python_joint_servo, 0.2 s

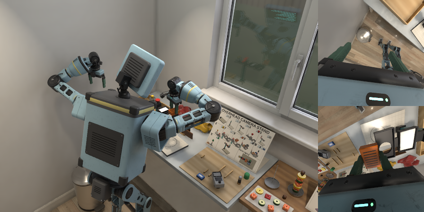R joints 121 46 -78 123 106 -103 -71, 381 -186 338, 0 -1 -100, 49 87 -1, 45. L joints 160 82 -106 119 -68 114 -139, 333 420 405, 0 1 -100, 1 -100 -1, 110. Torso joints 449. Base. Camera -996 -820 1370, 73 40 -55, 48 -88 0
right.servo_j([2.108, 0.803, -1.355, 2.147, 1.847, -1.796, -1.243])
right.gripper.move(0.045)
left.servo_j([2.792, 1.429, -1.854, 2.076, -1.191, 1.998, -2.426])
left.gripper.move(0.110)
torso.move(0.449)
base.move(0.000, 0.000, 0.000)

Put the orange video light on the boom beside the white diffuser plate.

right.servo_j([2.129, 0.655, -1.401, 2.026, 1.822, -1.766, -1.247])
right.gripper.move(0.035)
left.servo_j([2.787, 1.431, -1.858, 2.077, -1.194, 1.994, -2.427])
torso.move(0.451)
